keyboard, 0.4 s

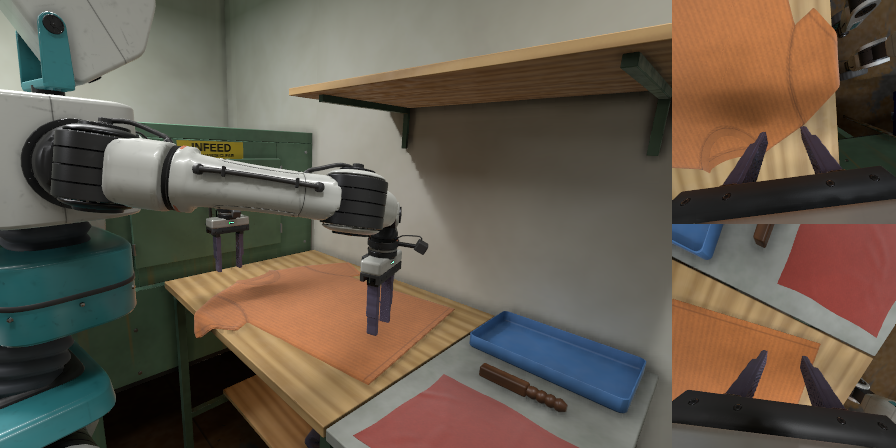R 112 396 760, 1 100 0, -51 0 -86, 61. L -345 398 1131, 0 100 0, -73 -1 -68, 61. Base. Camera 1257, 1 21 98, 100 -3 0

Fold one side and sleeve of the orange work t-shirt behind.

R> d21 f25 e7 x5 L> a1 f25 w17 q7 x5
